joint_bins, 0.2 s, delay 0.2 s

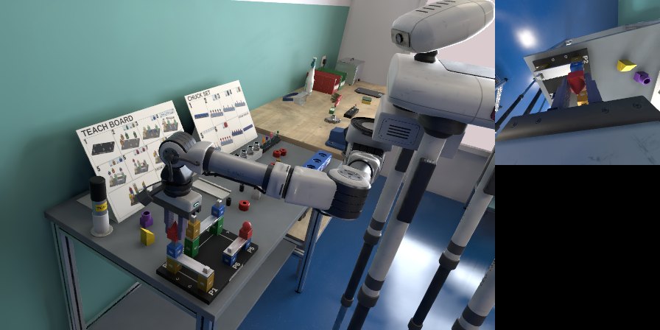R joints -90 99 87 84 81 93 104, 632 420 1022, 1 0 -100, 99 -16 1, 27. Torso joints 677. Base. Camera 292 1009 1579, 26 -85 -47, -93 -35 12

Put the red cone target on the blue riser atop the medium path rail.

128 126 130 129 130 126 128 0 128 128 128 128
